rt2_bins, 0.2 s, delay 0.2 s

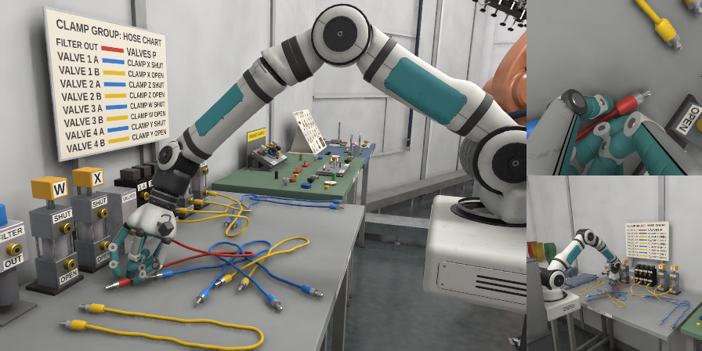R 708 235 17, 18 43 -88, 98 -10 15, 22, tips 0 -15 146, -20 7 93, 16 22 147, -9 12 147, 12 4 124. Base. Camera 159 806 393, 40 -89 -22, -91 -41 1

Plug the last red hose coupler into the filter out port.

0 128 128 128 128 128 128 236 128 135 129 128 128 128 128 128 128 134 120 126 128 128 128 128 128 128
